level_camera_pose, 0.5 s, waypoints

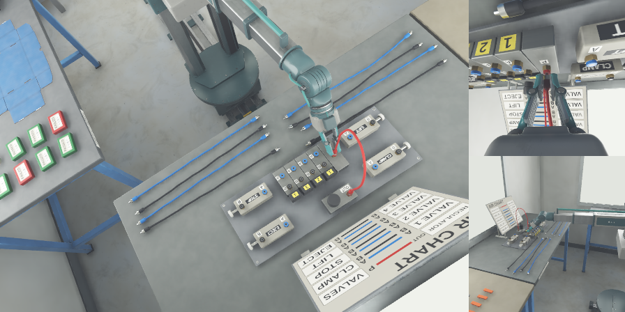R 125 987 341, 24 75 -62, 93 0 36, 12. Base. Camera 1066, -18 93 32, 98 19 0
R531747335524575438593500536012 B500500500

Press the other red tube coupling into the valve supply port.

R531749335524575439593500536000
